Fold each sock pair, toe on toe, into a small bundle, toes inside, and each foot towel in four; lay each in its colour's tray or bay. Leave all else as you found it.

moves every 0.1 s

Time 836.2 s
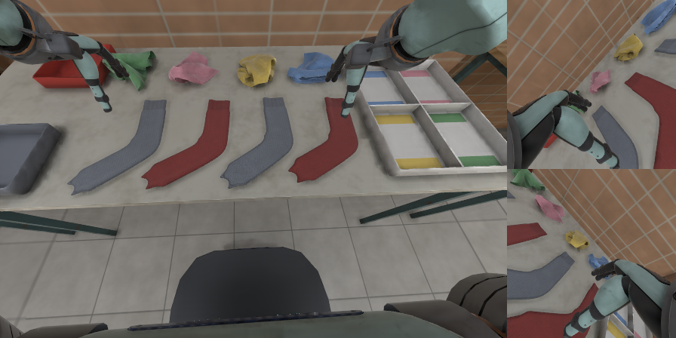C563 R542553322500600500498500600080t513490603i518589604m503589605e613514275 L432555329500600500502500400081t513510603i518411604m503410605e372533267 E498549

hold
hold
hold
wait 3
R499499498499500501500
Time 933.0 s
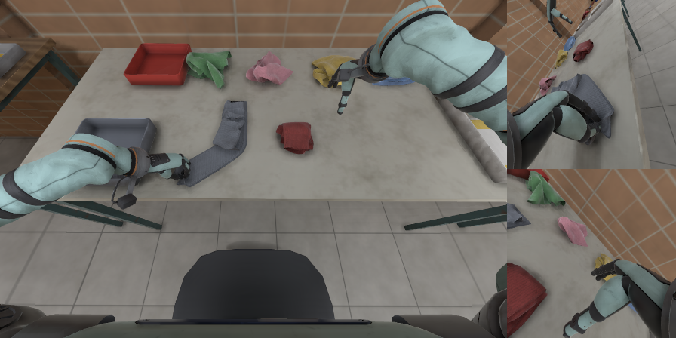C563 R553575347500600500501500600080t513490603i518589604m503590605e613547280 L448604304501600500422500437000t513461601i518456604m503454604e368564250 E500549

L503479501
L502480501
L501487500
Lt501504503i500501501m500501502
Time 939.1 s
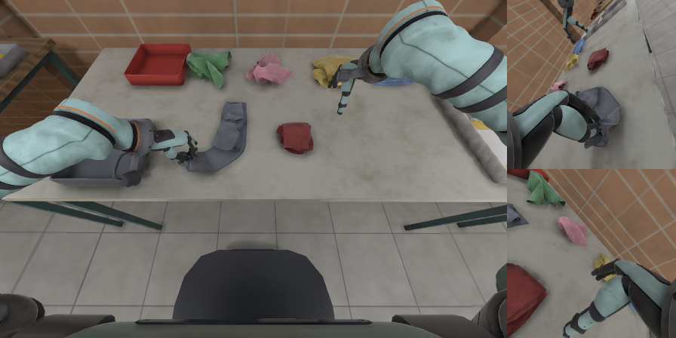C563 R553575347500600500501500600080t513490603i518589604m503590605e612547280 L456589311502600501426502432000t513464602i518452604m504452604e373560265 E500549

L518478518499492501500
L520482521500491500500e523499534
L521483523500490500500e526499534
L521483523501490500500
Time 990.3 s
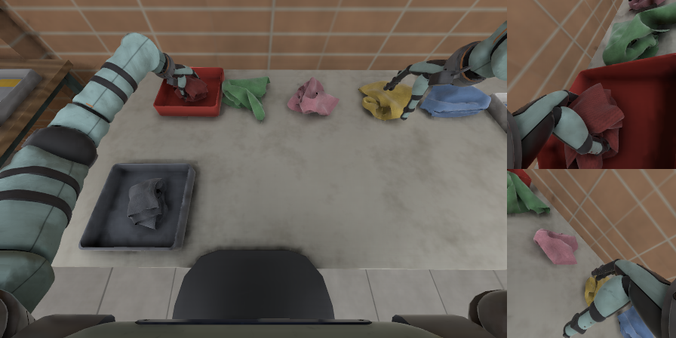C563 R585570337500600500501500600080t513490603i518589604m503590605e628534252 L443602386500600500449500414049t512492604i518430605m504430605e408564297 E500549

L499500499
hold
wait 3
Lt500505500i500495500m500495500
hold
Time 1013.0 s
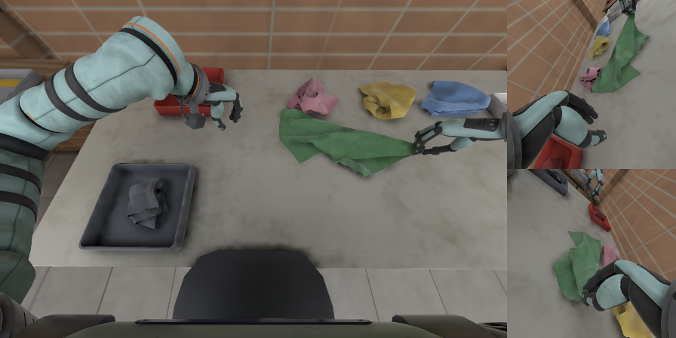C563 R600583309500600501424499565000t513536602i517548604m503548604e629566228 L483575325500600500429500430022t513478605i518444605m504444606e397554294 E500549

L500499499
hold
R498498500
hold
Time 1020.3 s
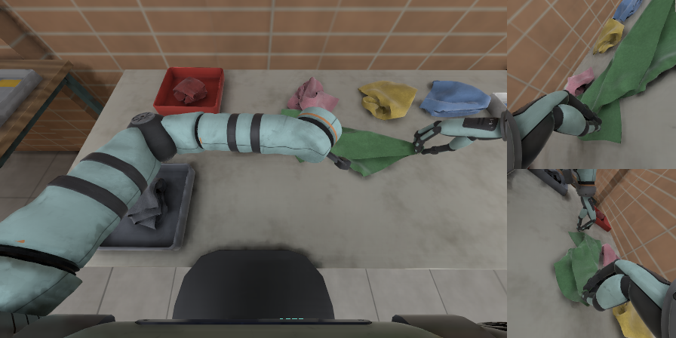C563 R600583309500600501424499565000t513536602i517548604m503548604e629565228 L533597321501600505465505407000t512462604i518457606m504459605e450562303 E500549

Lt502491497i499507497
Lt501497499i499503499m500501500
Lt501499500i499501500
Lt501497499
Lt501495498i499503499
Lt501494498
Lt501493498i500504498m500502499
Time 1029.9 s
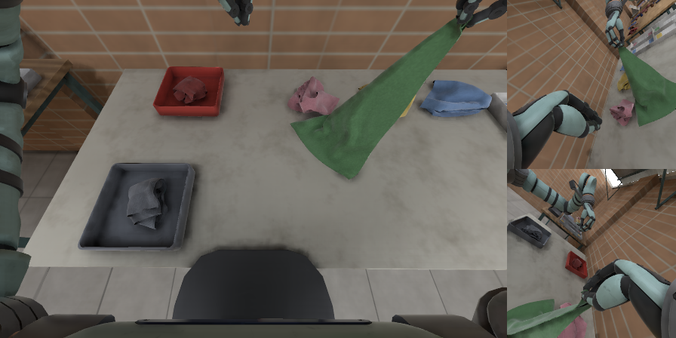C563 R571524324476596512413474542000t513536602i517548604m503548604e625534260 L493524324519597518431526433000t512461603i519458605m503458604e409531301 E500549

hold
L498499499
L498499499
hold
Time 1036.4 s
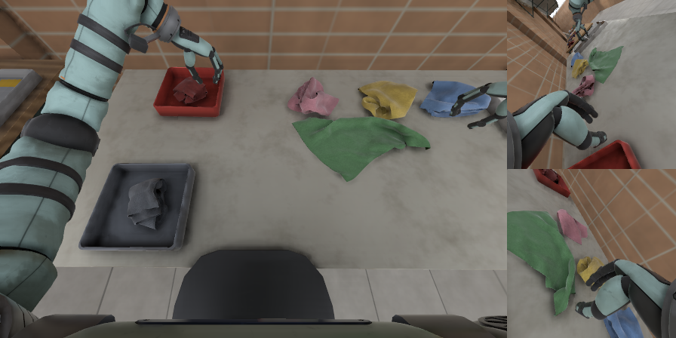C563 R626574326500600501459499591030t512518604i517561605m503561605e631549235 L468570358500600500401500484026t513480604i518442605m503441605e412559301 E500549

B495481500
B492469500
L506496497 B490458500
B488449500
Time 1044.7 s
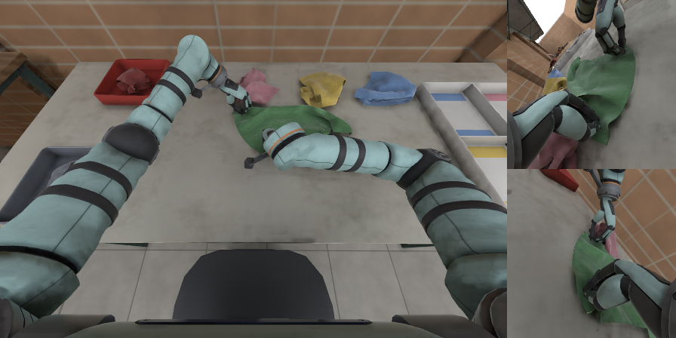C563 R509606325500600506490494599000t512541600i517545603m504544603e585576291 L487606365505600499401505509000t513461601i517454603m503453603e437568303 E500549

R500500501t503511495i499490496m500497499 L501500498
Rm500497499
Rt503512495i500489496m500496499 Lm501503499
R500497499t503512494i499489495 L500496498t501506504i501499502m500500502
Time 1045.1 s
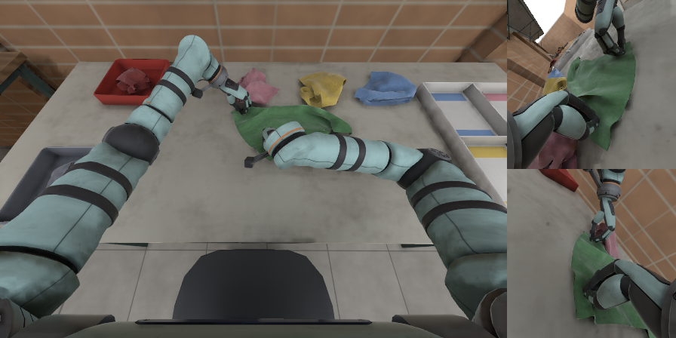C563 R509605325500600506490494599000t512541601i519544604m504544603e585576291 L487606365505600499401505509000t512458600i517454603m504454603e437568302 E500549

R499489500t501495504i500500502m500500502 L501490498
R498483500i499499501m500499502 L501483497t501504504i500501501m500501502
R498482499t501497503i500497500m500498501 L500480496t501500502i500504500m500503501
R499482499t500501501i500494499m500496500 L500481496t500497500i500505500m500504500
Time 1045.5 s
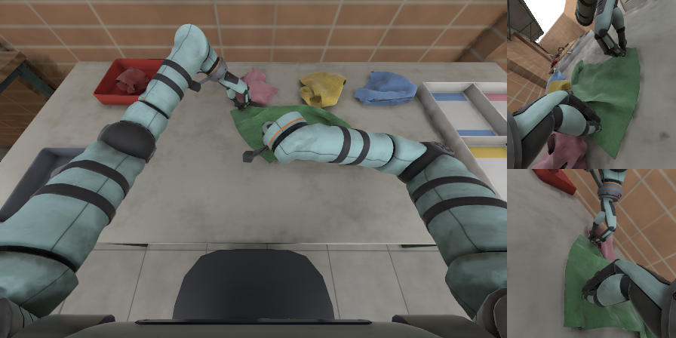C563 R508599325500600505490495599000t513537604i518545606m504543605e584573293 L487599364505600499401505509000t512464605i518454605m503455605e436567302 E500549

R500482500t500503501i500496500m500499500 L501481497t500496500m500502500
R500486500t501509496i499492497m500497498 L501485499t501489496i499507497m500503498
Rt501511496i499491497m500496498 L500493499t502485493i499510495m500505497
Rt502512495i499490496 Lt501499499i500502499m500502500
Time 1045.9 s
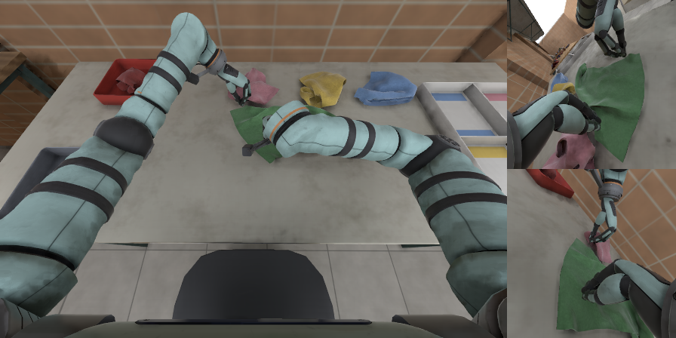C563 R508595326500600505490494599000t512538604i518544606m504542605e583569295 L488595364505600499401505509000t512461604i518456605m503457605e435564303 E500549

Rt503517492i498487494m500494497 Lt504477487i498517492m501509496
Rt502510496i498492497m500496498 Lt504477488
Rt503511495i499491496 Lt503479489i498514493m501507496
Rt504513495i502489496m501496498 Lt504482491i498513494
Rt503512495 Lt504482491
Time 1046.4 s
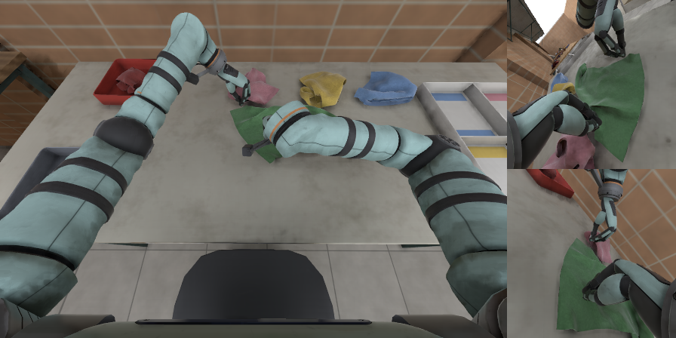C563 R508595326500600505490495599000t511539604i517544606m503541605e583569295 L488595364505600499401505509000t511459603i517458605m504458605e435565303 E500549

Rt503514494i500488495m501495497 Lt504481490i498513494m500508496
Rt503512495 Lt504482491m500507496
Rt503513494 L500498498t504484492i499512494m501506497
Rt503514494 Lt504489495i498507497m502504498
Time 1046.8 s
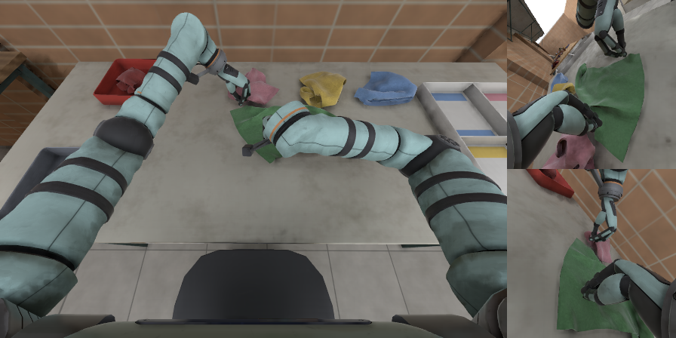C563 R508595326500600505490495599000t512540603i519542605m504541605e583569294 L488595364505600499401505509000t511458602i518461604m503459605e435565303 E500549

Ri498489495 Lt504488495i498507497m502505498
Rt503515493m500495497 Lt504486493i499509496m501506497
Rt503514494 Lt504488494i499508496m501506497
Lt503490496i498506497m501505498
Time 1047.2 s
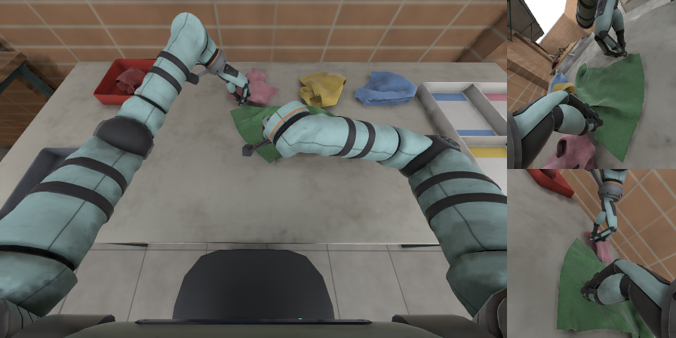C563 R508595326500600505490495599000t511540603i519541605m503541605e583569294 L488595364505600499401505509000t512457602i520462604m503459605e435565303 E500549

Rm501495498 Lt502489495i497506497m501505497
Rt503512495i498491496m501496498 Lt503487494i499508496m501506497
Rt503511495 Lt503489495i499507497m500506497
Rt503510496i497492497 Lt503488494i499508496
hold
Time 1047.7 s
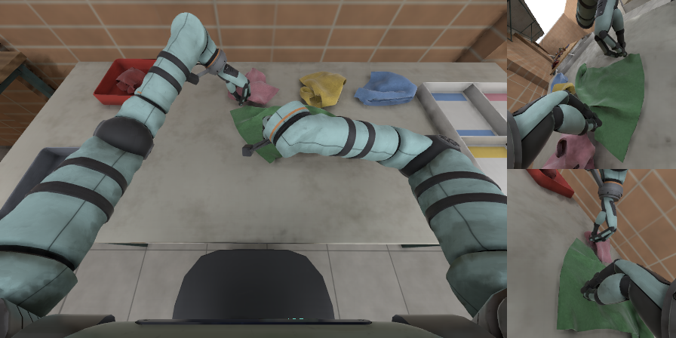C563 R508595326500600505490495599000t512540603i518543606m503541605e583569294 L488595364505600499401505509000t511456602i518461604m503458605e435565303 E500549

Rt502510496 Lt503491496i499506497
Rt502505498i500494498m501498499 Lt503491495m501505497
Lt503490495
Lt503489495i498507496
Rt502507497i499493497 Lt504485493i499510495m502507497
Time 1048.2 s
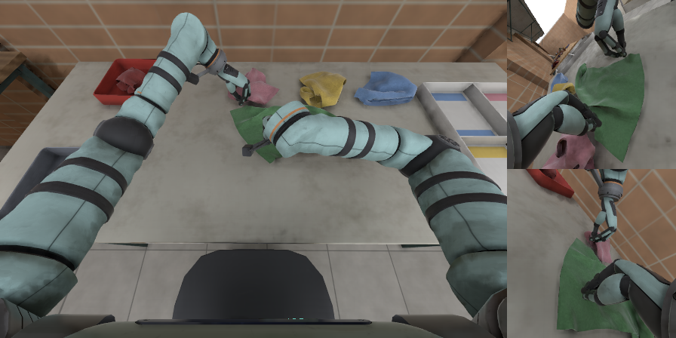C563 R508595326500600505490495599000t512539604i518543606m504542605e583569294 L488595364505600499401505509000t511456602i517461604m502458605e435565303 E500549

Rt502508497m500497498 Lt504485492m502508496
Rt502511496i498491496m500496498 Lt505486493i501510495m501508496
Rt503518492i498486494m500493497 Lt506486493i501509496
Rt503517492i498487494m500494497
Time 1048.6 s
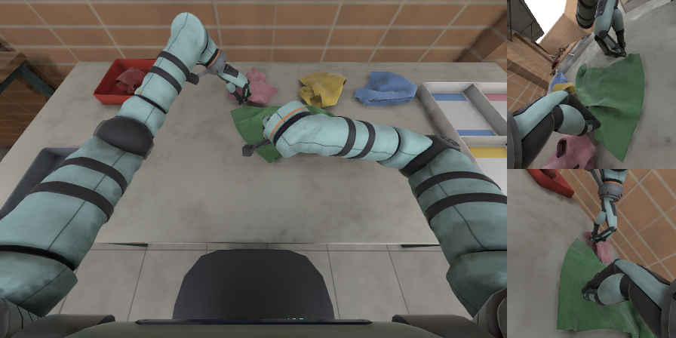C563 R508595326500600505490495599000t511541603i518542605m503541605e583569294 L488595364505600499401505509000t508457602i515461604m501457605e435565303 E500549

R500500498500501500500t504514494i499488495m501495497 L500500499t506488495i502507497m502507497
R501503498500504500500t503503498i499498498m501500498 L499502500t505499499i501501499m502502498
R502504498500506500500t501494501i498504501m500503500 L499503500t504508501i501494501m502498499
R502505497500506500500t501485502i499512501m500510501 L499504500t503517502i500488502m501491500
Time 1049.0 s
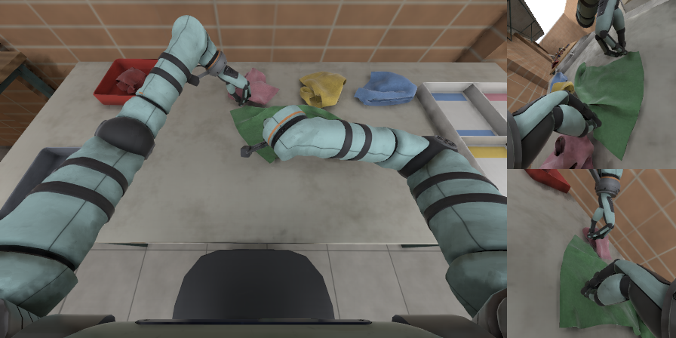C563 R509597325500600505497495600000t511541602i519541604m503544605e583570294 L487596365505600499401505509000t510458601i517460603m503456605e436565303 E500549

R502505497499506500500t501489502i499507501m500505500 L498505501t503512503i501491502m500496500
R502505498499506500500t502485502i500512501m500508500 L498505501500500501500t502517504i500487503m500491501
R502504498500506500500t501494501i500504500m500502500 L498505500t502509502i500492501m501496500
R502504498500507500500t500491500i500508500m500507500 L498505500t500510500i500490500m501491500
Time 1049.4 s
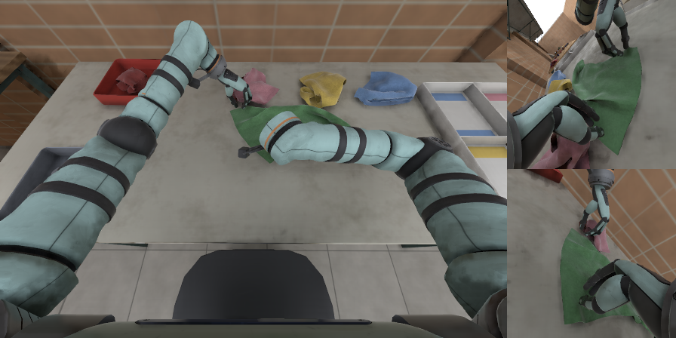C563 R510600325500600504506496600010t513528604i518551605m503551605e582571294 L487600366504600499401504509012t512473604i518448605m503448605e437564303 E500549

R501505498500507500500t500496500i500504500m500504500 L498505500t500504500i500497500m501497500
R502505498499506500500t500491500i500509500m500508500 L499505501t500508500i500493500m500493500
R502503499499505500500t500488500i500512500m500512500 L500503500501500501500t500511500i500490500m500490500
R501500499t500488500i500512500m500512500 Lt500512500i500488500m500489500
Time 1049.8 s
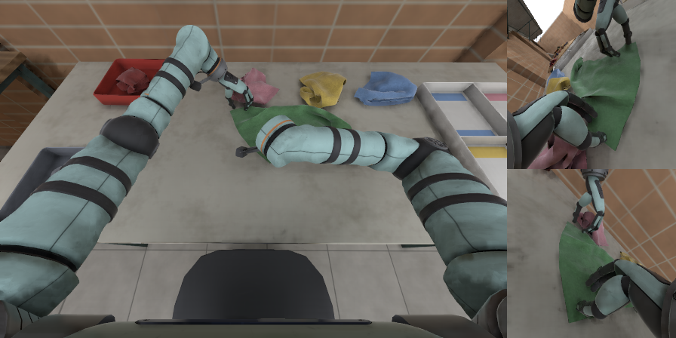C563 R511602324500600503515497599027t512520604i518560605m503560605e581571295 L486602367504600499401504509027t512481604i518441605m504440605e438564303 E500549

L500499498500500500500
hold
hold
R500500499 L500501497
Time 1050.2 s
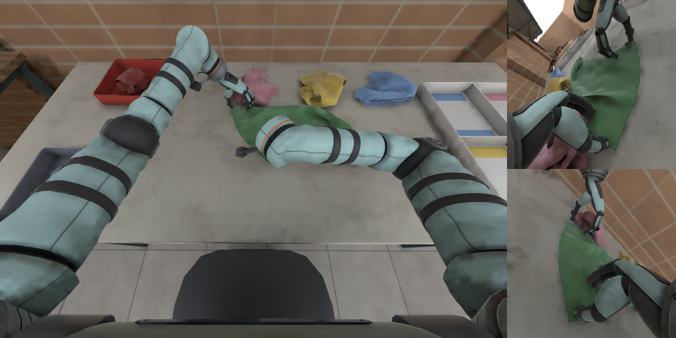C563 R511602324500600503515497599043t512512604i518567605m503568605e581571295 L486602367504600499401504509044t512489604i518432606m504433605e439564304 E500549

R500503499 L500503497
R499504499 L499504498
R499504499 L499504498
R499505498 L500504497
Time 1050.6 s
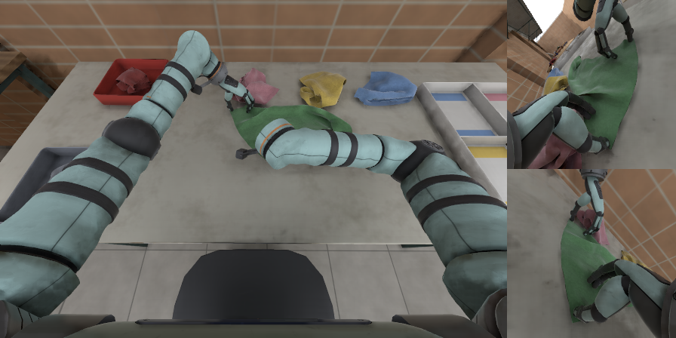C563 R511605325500600503515497599043t512512604i518567605m503568605e581573294 L486605367504600499401504509044t512489604i518432606m504433605e439565303 E500549

R500505498 L500503497
L500503498t501500500
Rt501498501
R500504500 Lt503499501
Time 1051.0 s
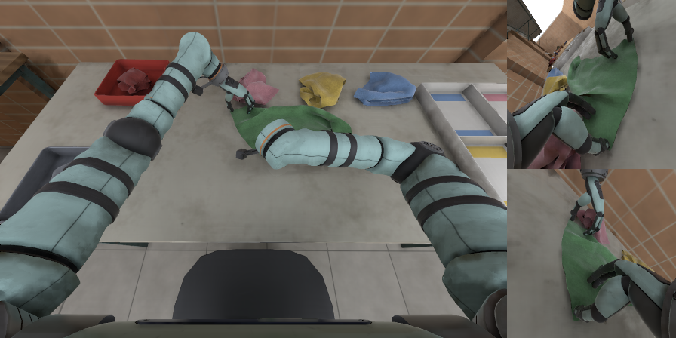C563 R511605325500600503515497599042t512513604i518567605m503568605e581574294 L487605367504600499400504509045t511490604i518432606m504433605e439565304 E500549

Rt501500501i500498500m500498500 Lt502496500i500502500m500501500
Lt502491500i500505500m500503500
R500504499501500499500 Lt502485498i500509499m500504499
Lt502484498i500509499m500505499
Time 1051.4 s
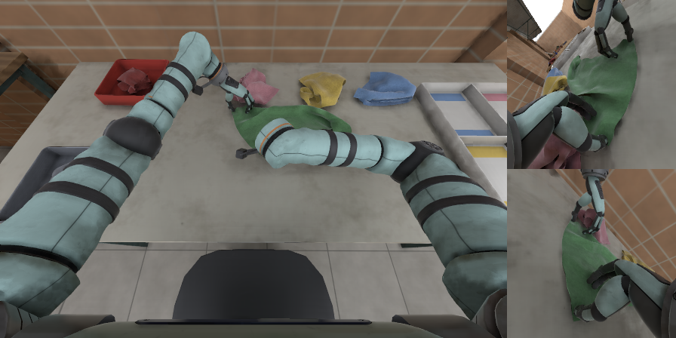C563 R511605325501600503515497599040t512513604i518566605m503566605e581573295 L487605367503600499400503509036t512485604i518437605m504435605e440565304 E500549

Rt501501500i500499500 Lt502484497i500509498m500506499
Rt501507500i499495500m500498500 Lt501493499i500505499
Rt501501500i500499500m500499500 Lt500499501i500502500
Rt501508499i500495499m500497499 Lt500503502i500499501m500502501
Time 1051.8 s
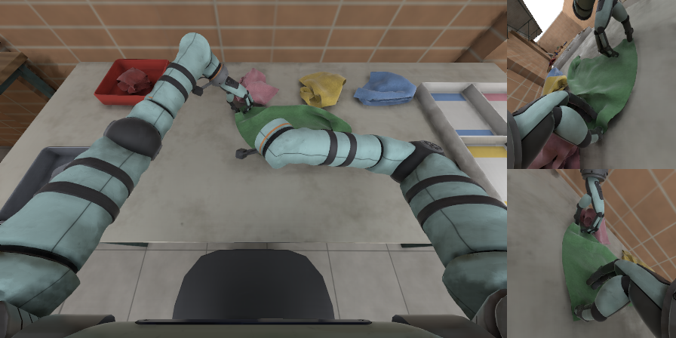C563 R511605325501600502515497599037t512514604i518563605m503565605e580573295 L487606367504600499401504509016t513472602i518445604m504441604e439565304 E500549

Rt501502500i500499500m500498500 Lt500504502
Rt501504500i500498500m500499500 Lt500507502i500497501m500499501
Rt501511499i500494499m500497500 Lt500510502i500495501m500497501
Rt500500501i500500501m501500500 Lt500511502i500495501
Rt501507500i500497500m500497500 Lt499512501i500496500m500497500
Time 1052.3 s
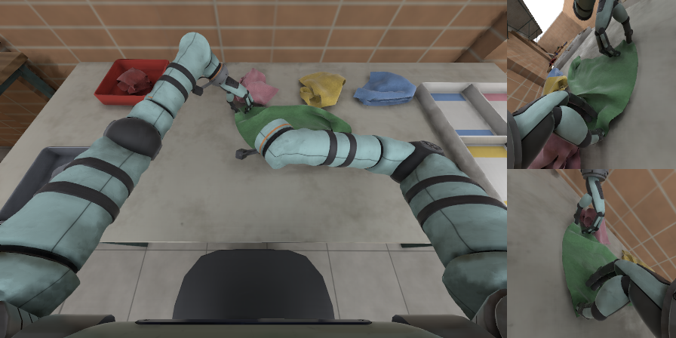C563 R511605325501600503515497599030t512518604i518558605m503562605e580574295 L487605367504600499401504509021t513474603i518441605m504440605e439565304 E500549

Rt501511498i500494499m500495499 L498502499t499512501
Rt501509499i500494499 Lt500511501
Rt501505500m500497500 Lt500510501
Rt500499500i499500500 Lt500501501i500502500
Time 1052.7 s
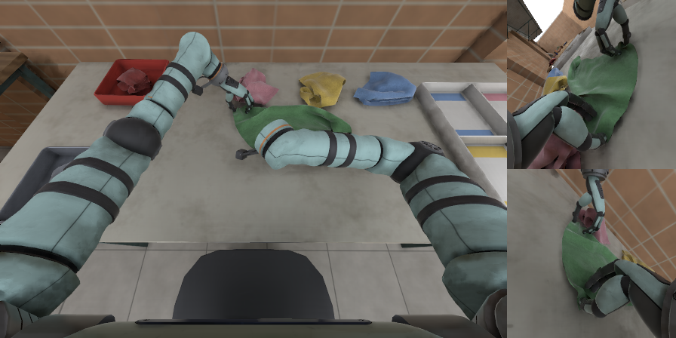C563 R511605325501600503515497599017t513526603i518554604m503557604e580574294 L487605367504600499401504509032t513482604i518438605m504438605e439565304 E500549

Rt500496501i500503500m500501500 Lt501493499i500505499m500502499
Rt500493502i500505501m500502501 Lt501486498i500509498m500505499
Rt500493502i500506501m500503501 Lt501483496i500510498m500506499
Rt500495502i500502501m500500501 Lt502481495i499511497m500507499
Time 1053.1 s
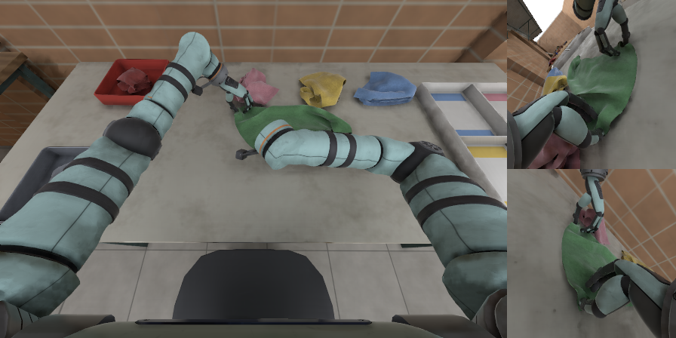C563 R511605325501600504515496599020t512525603i518558605m503559605e581574294 L486605367504600499400504509015t513471602i518446604m504442604e439565304 E500549

Rt500494502i500501501 Lt501488496m500506499
Rt501493502 Lt500498500i500503500m500503500
Lt500503502i500500501m500501501
Rt500498501i500498500m500499500 Lt500504502i500499501m500500501
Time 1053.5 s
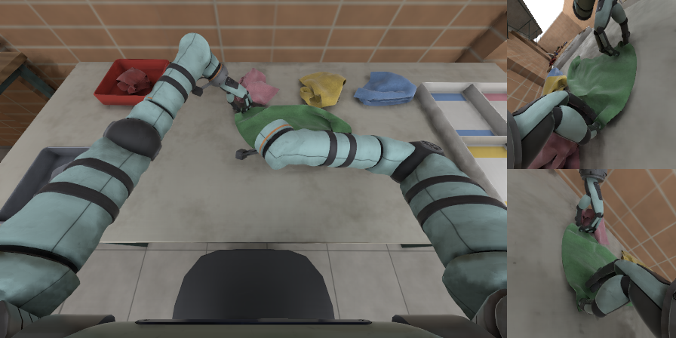C563 R511605325501600504515496599020t513525603i518558606m503558605e580573294 L486606367504600499401504509004t514465601i517451603m504446603e439565304 E500549

Rt501503500i500495499m500497499 Lt499507502i500497501m500499501
Rt501507499i500492498m500496499 Lt499510503i501494502m500498502
Ri500494498 Lt499511503i501494502
Rt500503500 Lt499511502i501494501m500498501
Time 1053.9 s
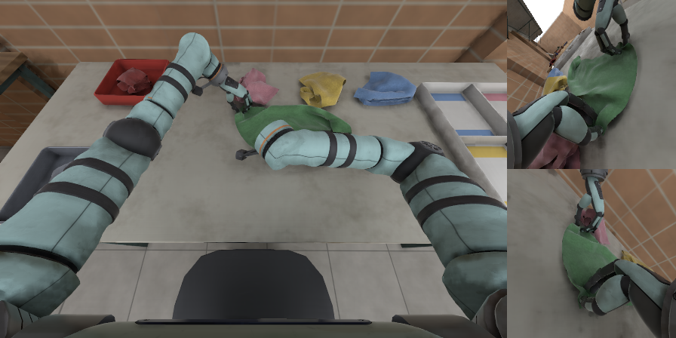C563 R511605325501600504515496599010t513530603i518551604m503555605e580574294 L487605367504600499401504509013t513471603i518446605m504445605e439565304 E500549

Rt500499500i500500501 Lt499510502
Rt500496501i500502501 Lt500510502i500499500m500498500
Lt500509502
Rt500496502 Lt500509501
Lt500508501m500501500
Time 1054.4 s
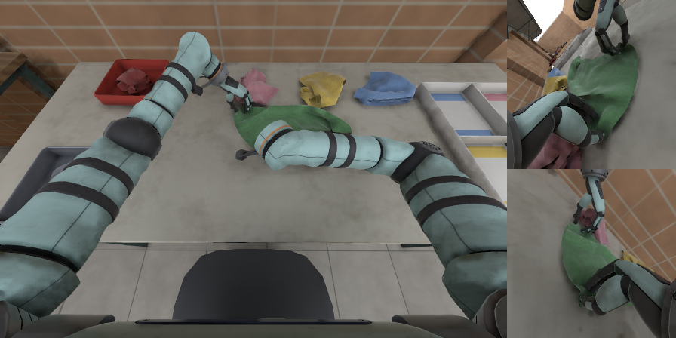C563 R511605325501600504515496599009t513531602i517551604m503554604e580574294 L487605367504600499401504509020t513476604i518444605m504443605e439565304 E500549

Rt499495502m500501501 Lt500508501m500501500
Rm500500501
Lt500502501i500502500m500502500
Lt500497500
Rt499494501i500502500 Lt501488497i499508498m500504499
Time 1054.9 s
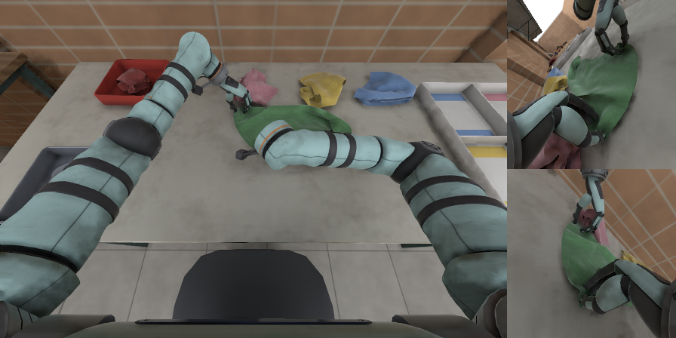C563 R511605325501600504515496599010t513530603i518552605m503554605e580574294 L486605367504600499400504509020t513477604i518445605m504445605e439565304 E500549

Ri500502500 Lt502480493i499513495m500507497
Rt500496502i500499501m500498501 Lt502480493i499513495m500507497
Rt500501500i500498500m500499500 Lt502486495i500509497m500505498
Rt501508498i500494498m500497499
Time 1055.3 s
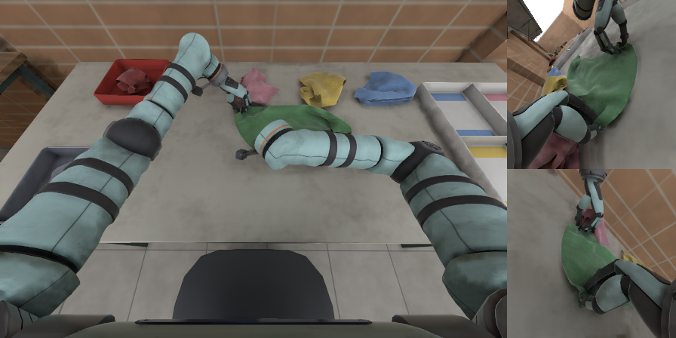C563 R511605325501600504515496599009t513530603i517552605m503552605e580573294 L486606367504600499401504509000t513465601i517453603m504451603e439565304 E500549

Rt501514495i500490496m500495497 Lt501490496m500503500
Rt501513495m500495498 Lt501489496i499509497m500503500
Rt502513495i499491497m500495499 Lm500504500
Rt501513494 Lt502487495i499510497m500504499
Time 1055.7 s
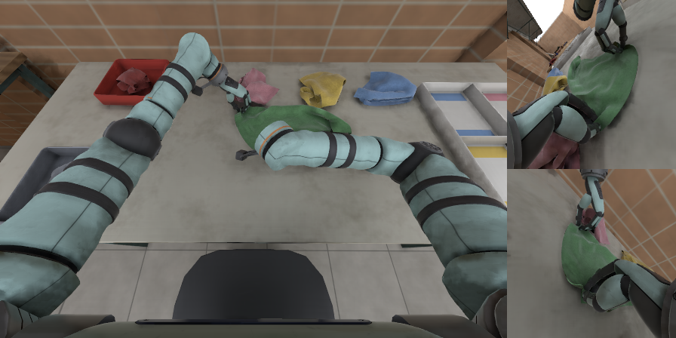C563 R511606325501600504515496599000t514537601i517548603m503548603e580574294 L486606367504600499401504509000t513465602i517453604m503453603e439565303 E500549

Ri499490497m500496499 Lt502485494i500512496m500505499
Rt502514493i500489496m500496498 Lm500505498
Ri500488496 Lt502484493i500513495
Rm501496498 Lt502483492m501506498
Li499513494
R500501499t502515493 L499500498
R499494500 L501493495
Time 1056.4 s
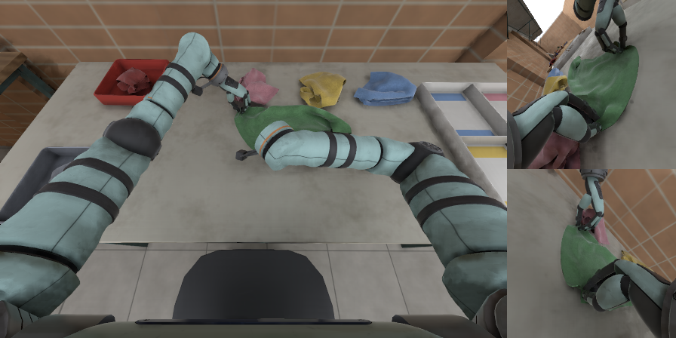C563 R511605325501600504515496599000t514537601i517547604m504547603e580574294 L486605367504600499401504509000t514465602i519454604m504455604e439565303 E500549

R498485502m500495498 L503485493t501482492
R497480503i499488495 L503480492
R498479503t501516493 L502479491i498513494
R499479503 L502479491
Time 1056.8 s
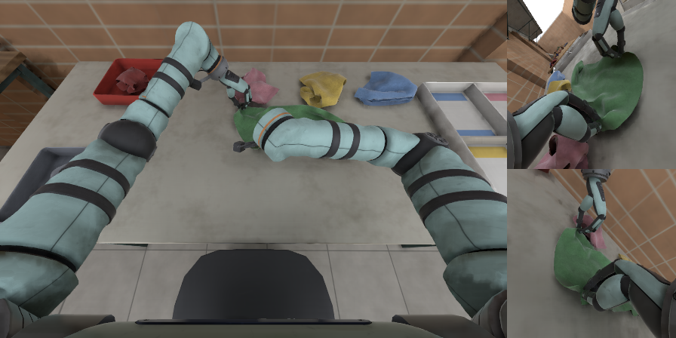C563 R510599326501600504515496599000t514537602i517547604m504546603e579569296 L488599364504600499401504509000t514465602i519454604m504455604e436566303 E500549

R499480503 L503482493i497514494m500506497
R499487502i500487494m500495498 L502489496
hold
Lt503482492
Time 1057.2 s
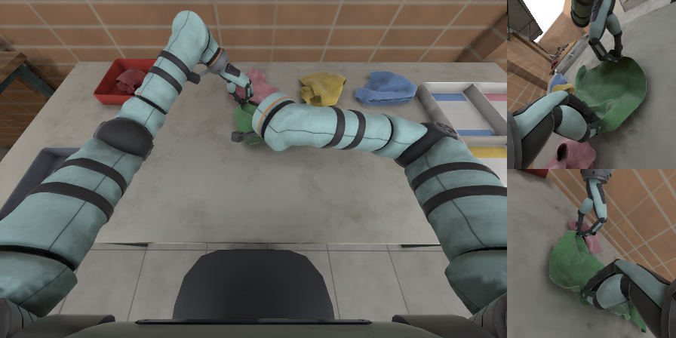C563 R510593328501600503515496599000t513538602i516548604m503546604e579564298 L489593363504600499401504509000t512464602i516454605m504455604e435565303 E500549

Rt502516492
R500497498m501495498 L500497497i500515494
R502487499501497500500 L499487494500497499500
R505475500502494500500 L498476492500494499500
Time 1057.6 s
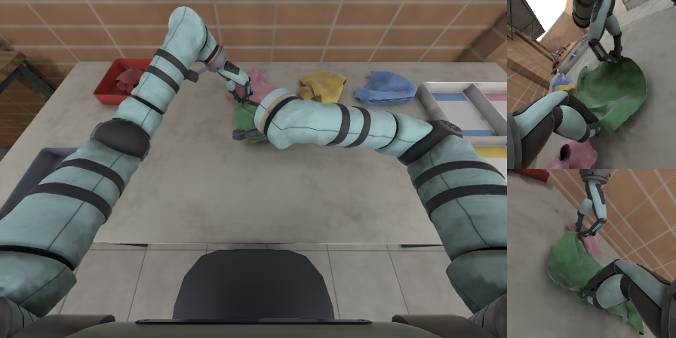C563 R510590328501600505512495599000t513538602i517548604m504546604e580563298 L488590361505600499400505506000t511465603i514454605m504455604e433566303 E500549

R508470498501494500500 L496470491500493499500m500506497
R510469497501494500500e511488499 L494469490500493498500t505481491
R509470498502493500500 L495470490500493498500
R508470498502493500500 L496470491500493498500
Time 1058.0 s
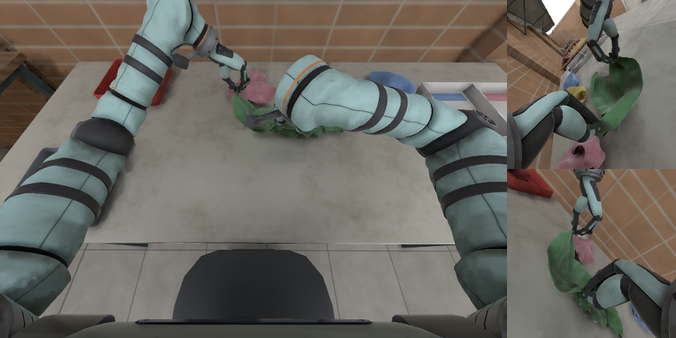C563 R514576328500600507501493600000t513538602i517548604m504546604e585557298 L486577358507600501400507495000t511465603i514454605m504455604e426564302 E500549

R507470497502493500500 L496469490499493498500
R506471496502493500500 L497469489499493498500
R507470498502492500500e506495498 L498468489500491498500
R507469500502489500500 L499468487501490497500
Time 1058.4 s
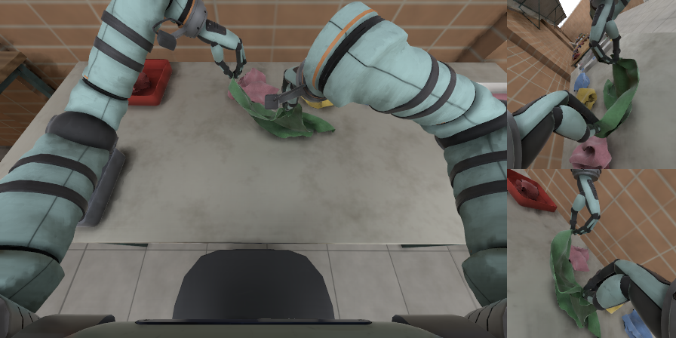C563 R517563327499599510489490599000t513538602i517548604m504546604e589551297 L485563353510600502402510482000t511465603i514454605m504455604e420560303 E500549

R507469500502488500500 L498469485501490497500
R508468500503488501500 L496469485500489497500
R508469500503488501500e504503497 L495469485500489497500
R508469501503488500500e501503499 L495469485501489497500
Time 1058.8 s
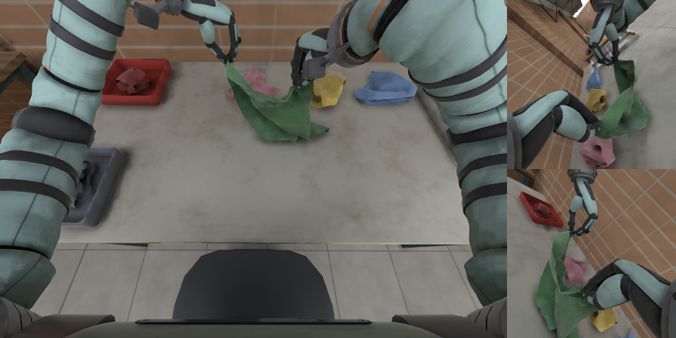C563 R521550328495599514470486594000t513538602i517547604m504546604e592550296 L484550347513599505407514465000t511465603i514454605m504455604e413555302 E500549

R508469502503488500500 L496469486501489497500
R509469501503488501500 L497469486500489497500
R508472501502488501500 L499471486501490497500
R507475501502489501500i500487495e496503502 L500474486501491498500e496487499
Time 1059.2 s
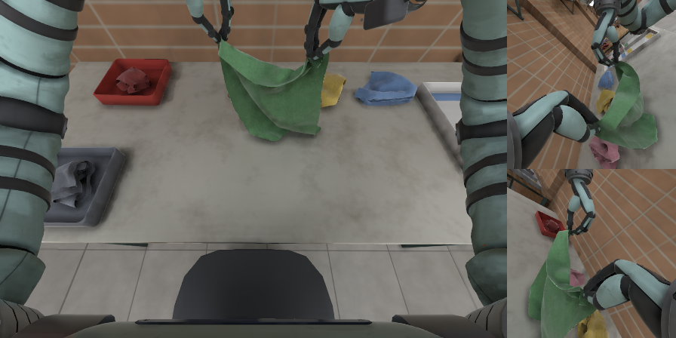C563 R524537329492598516453482587000t513538602i517547604m504546604e594548295 L483537341517598509415519451000t511465603i514454605m504455604e408547301 E500549

R505476501503489502500 L500477486501491498500
R505476501503489502500 L501478485502491498500
R506476501502489502500i500487494m500495498 L501478484502491498500
R506475501502489502500 L500477483501490497500
